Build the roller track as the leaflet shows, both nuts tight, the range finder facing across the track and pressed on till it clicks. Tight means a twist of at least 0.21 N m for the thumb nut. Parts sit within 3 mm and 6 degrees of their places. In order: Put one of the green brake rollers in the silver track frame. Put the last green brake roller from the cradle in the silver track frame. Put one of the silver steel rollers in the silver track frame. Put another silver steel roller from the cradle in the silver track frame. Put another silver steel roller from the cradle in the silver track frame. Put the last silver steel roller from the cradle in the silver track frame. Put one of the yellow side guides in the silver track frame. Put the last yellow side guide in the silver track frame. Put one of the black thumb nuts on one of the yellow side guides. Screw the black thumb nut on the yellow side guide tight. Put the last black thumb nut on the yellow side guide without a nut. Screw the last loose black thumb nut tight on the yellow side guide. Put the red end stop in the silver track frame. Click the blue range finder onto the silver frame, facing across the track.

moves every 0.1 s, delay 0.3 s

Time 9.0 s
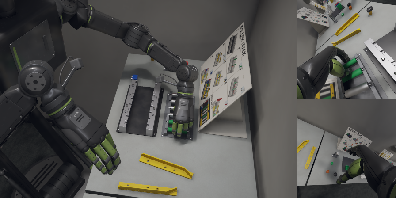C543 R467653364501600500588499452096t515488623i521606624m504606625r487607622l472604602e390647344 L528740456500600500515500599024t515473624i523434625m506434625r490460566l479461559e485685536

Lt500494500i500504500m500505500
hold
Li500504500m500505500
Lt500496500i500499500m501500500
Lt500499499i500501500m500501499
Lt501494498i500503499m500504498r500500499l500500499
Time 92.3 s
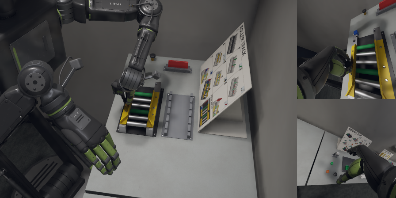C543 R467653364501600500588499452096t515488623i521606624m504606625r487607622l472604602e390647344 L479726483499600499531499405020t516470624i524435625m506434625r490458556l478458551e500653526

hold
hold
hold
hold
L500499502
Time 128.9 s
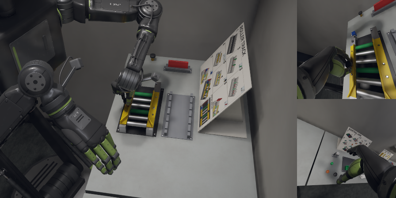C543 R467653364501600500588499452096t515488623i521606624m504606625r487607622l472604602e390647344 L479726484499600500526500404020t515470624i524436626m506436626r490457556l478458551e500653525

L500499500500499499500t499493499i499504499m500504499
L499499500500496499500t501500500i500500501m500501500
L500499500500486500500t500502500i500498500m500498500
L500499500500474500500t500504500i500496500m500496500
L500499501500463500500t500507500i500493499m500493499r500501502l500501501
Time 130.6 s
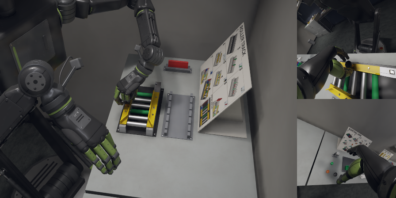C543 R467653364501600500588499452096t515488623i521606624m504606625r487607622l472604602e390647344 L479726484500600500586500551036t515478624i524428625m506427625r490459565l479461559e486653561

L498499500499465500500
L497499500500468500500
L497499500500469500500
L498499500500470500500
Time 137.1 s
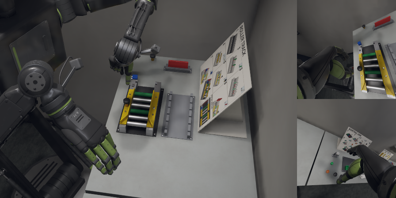C543 R467653364501600500588499452096t515488623i521606624m504606625r487607622l472604602e390647344 L479696483500600500525500403044t515483624i524424625m506424625r490460566l478461559e498626526

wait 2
L500500504500496500500
L501501508500490500500
L503503513500482500500
L505504519500474500500
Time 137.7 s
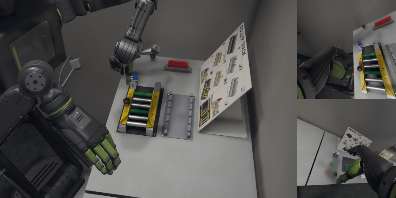C543 R467653364501600500588499452096t515488623i521606624m504606625r487607622l472604602e390647344 L479696484500600500525500403044t515483624i524424625m506424625r490460566l478461559e498626526

L507505525500466500500e491505540
L508506529500460500500
L508507531500456500500
L508507531500455500500
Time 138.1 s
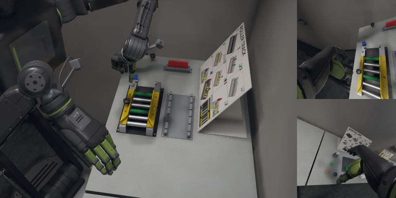C543 R467653364501600500588499452096t515488623i521606624m504606625r487607622l472604602e390647344 L481698489500600500550500413044t515483624i524424625m506424625r490460566l478461559e497629535

L509507531500455500500e472513550
L509507531501455500500e468512547
L509507531501455500500e463514545
L508507531500456500500e459517542
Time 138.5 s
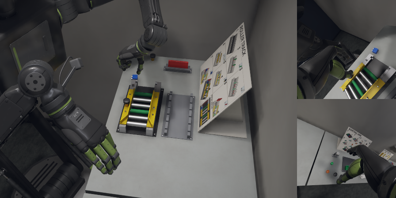C543 R467653364501600500588499452096t515488623i521606624m504606625r487607622l472604602e390647344 L485701502500600499592500461044t515483624i524424625m506424625r490460566l478461559e489634557

L508506530500456499500
L508507530501456499500
L509508531501455500500
L509507530500455500500
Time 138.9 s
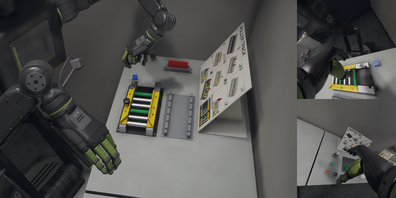C543 R468653364501600500588499452096t515488623i521606624m504606625r487607622l472604602e390647344 L489705515500600500596501528044t515483624i524424625m506424625r490460566l478461559e472640578

L509506530500455500500e450518519
L509506530501455499500e451519514
L508507530501456499500e452516510
L508507530500455500500e453511507
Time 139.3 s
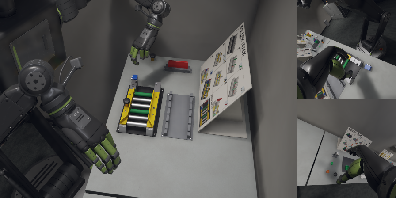C543 R468653365501600500588499452096t515488623i521606624m504606625r487607622l472604602e390647344 L493708529500600500557501582044t515483624i524424625m506424625r490460566l478461559e451647590

L508507530500455500500e457507504
L509506530501455500500e461504502
L509506530501455500500e467501500
L509507530501455499500e470495500
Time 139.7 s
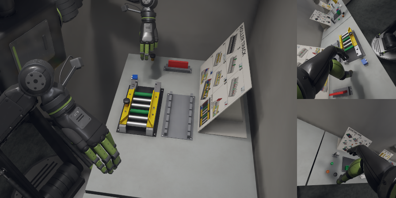C543 R468653365501600500588499452096t515488623i521606624m504606625r487607622l472604602e390647344 L497712543499600499492500600044t515483624i524424625m506424625r490460566l478461559e430654595

L509507530501455499500e476491500
L509507530501456500500e485494499
L509508529501456500500e490499499
L509510527501458499500e494509498
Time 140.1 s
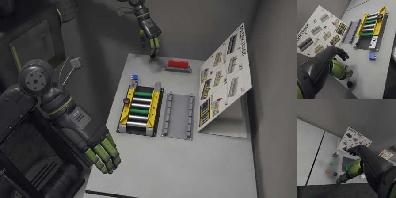C543 R467653365501600500588499452096t515488623i521606624m504606625r487607622l472604602e390647344 L501715557499600500430500572044t515483624i524424625m506424625r490460566l478461559e415654595

L508516524501462499500e497519497
L506521521501468500500e503526495
L504520513501480500500e504520496
L502516505501491500500
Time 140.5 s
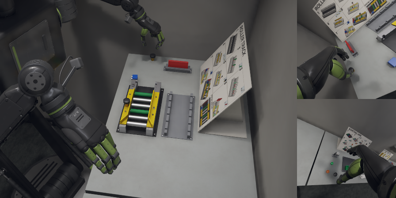C543 R467653365501600500588499452096t515488623i521606624m504606625r487607622l472604602e390647344 L505719570500600500401500514044t515483624i524424625m506424625r490460566l478461559e410655595

L500509501500497500500
L499503500
L499500499
hold
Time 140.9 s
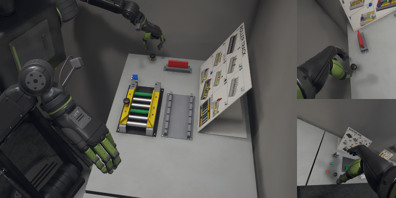C543 R468653365501600500588499452096t515488623i521606624m504606625r487607622l472604602e390647344 L507728576500600500402500482044t515483624i524424625m506424625r490460566l478461559e411662593

hold
hold
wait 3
L499498499
hold
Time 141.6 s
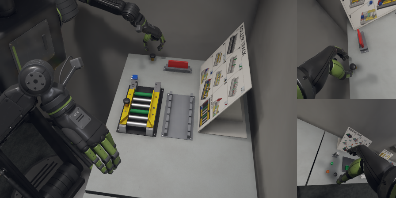C543 R467653365501600500588499452096t515488623i521606624m504606625r487607622l472604602e390647344 L507729576500600499402500481044t515483624i524424625m506424625r490460566l478461559e411663593

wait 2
L499505500501499500500
L499511500
L499516500
L499517500
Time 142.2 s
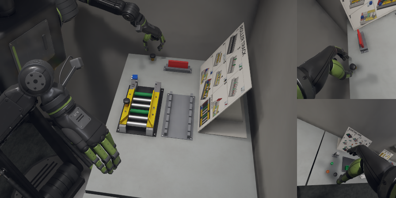C543 R467653365501600500588499452096t515488623i521606624m504606625r487607622l472604602e390647344 L507729576500600499402500481044t515483624i524424625m506424625r490460566l478461559e411663593

L499514500
L499509499
L499505499
hold
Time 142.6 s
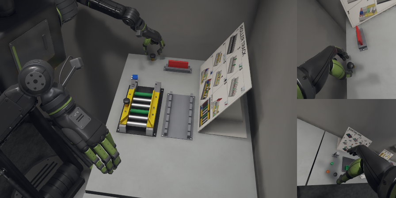C543 R467653365501600500588499452096t515488623i521606624m504606625r487607622l472604602e390647344 L507736576500600500402500480044t515483624i524424625m506424625r490460566l478461559e413665592

hold
L499499500
hold
hold
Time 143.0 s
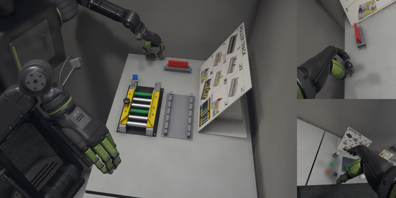C543 R467653365501600500588499452096t515488623i521606624m504606625r487607622l472604602e390647344 L507739576500600500402500480044t515483624i524424625m506424625r490460566l478461559e413666592

Lt500495500i500505500m500505500
hold
Lt500495500i500505500m500505500
Lt500496500i500505500m500505500
Lt500496500i500505500m500505500
Lt500496500i500505500m500505500
Lt500496500i500506500m500505500
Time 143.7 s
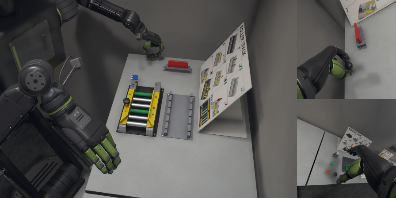C543 R467653365501600500588499452096t515488623i521606624m504606625r487607622l472604602e390647344 L507739576500600500402500480035t515478624i524429625m506428625r490460566l478461559e413666592

Lt500496500i500506500m500505500
Lt499500500i500506500m500505500
Lt500498500i500502500m500501500
Lt500493498i499503499m500501499r500500499l501500499
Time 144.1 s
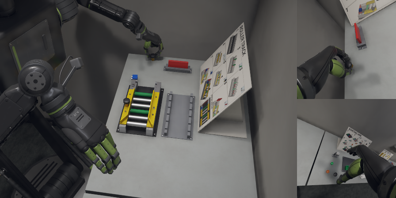C543 R467653365501600500588499452096t515488623i521606624m504606625r487607622l472604602e390647344 L507739576500600500402500480024t516474624i524435626m506435625r490460566l478461559e413666592

Lt501489498m500501499r500500497l501500497
L499496499t501489498i499505499m500503499e499502499
L499490499t501491498i500506498m500504499r500500497e498500500
L499481497r500500497l500500498e498496501
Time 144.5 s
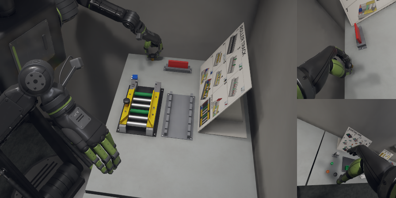C543 R467653365501600500588499452096t515488623i521606624m504606625r487607622l472604602e390647344 L507739576500600500402500480023t515475625i524437626m506437625r490460565l478461559e413666592

L499472494i499506498l500500498
L499466482500501500500r500500497l500499498
L499467465500502500500
L499474451501503500500r500499498l500499498e517501501
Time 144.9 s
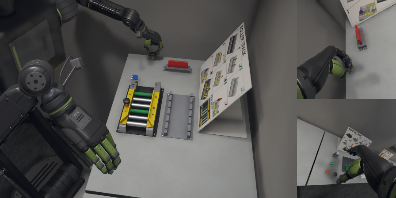C543 R467653365501600500588499452096t515488623i521606624m504606625r487607622l472604602e390647344 L507735575500600500402500480021t515473625i524437626m506437625r490460562l479461556e412666592

L499485441500503500500e527505500
L499493436500503501500e541499501
L499497436500504501500r499499499l500499499e559478501
L499499436500504500500e576459496
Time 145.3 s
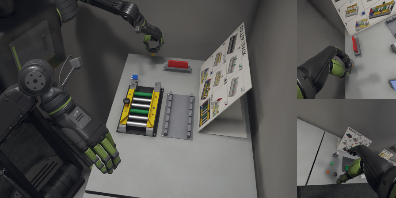C543 R467653365501600500588499452096t515488623i521606624m504606625r487607622l472604602e390647344 L507722562500600501401500483021t515473624i524437626m506437625r490459559l479460554e415663593

L498500436500503500500e587455483
L498500435500503500500
Re500500501 L498499434499504500500e583474454
L498498434499504500500
